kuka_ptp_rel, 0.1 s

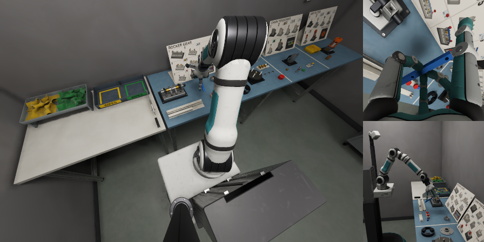R joints 24 24 109 0 18 69, 632 -254 163, 45 -20 -87, -9 -98 18, 13, tips 0 -15 132, 99 -32 140, 8 12 132, -8 12 132, -98 -32 141. Torso joints 674. Base. Camera 3 159 783, 46 -20 -87, -39 -92 0

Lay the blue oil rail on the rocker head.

PTP_REL {A1 -1.48, A2 -0.52, A3 0.69, A4 -0.20, A5 -0.54, A6 -4.43}
GRIP(0.0)
